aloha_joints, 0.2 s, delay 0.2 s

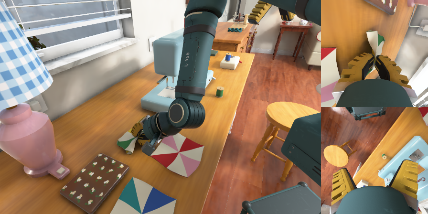R joints -28 30 4 107 -23 56 47, 464 21 314, 0 0 -100, 0 100 0, 87. L joints 0 67 -51 131 0 -61 -54, 400 474 32, 54 54 -65, 46 45 76, 4. Torso joints 116. Camera -21 513 402, 81 -21 -54, -28 -96 -4
[-0.004, 1.178, -0.887, 2.291, 0.003, -1.060, -0.935, 0.05, -0.486, 0.521, 0.070, 1.865, -0.401, 0.985, 0.812, 1.00, 0.116]

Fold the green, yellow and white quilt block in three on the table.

[-0.016, 1.141, -0.890, 2.337, -0.039, -1.039, -0.930, 0.24, -0.486, 0.521, 0.070, 1.865, -0.401, 0.985, 0.812, 1.00, 0.116]
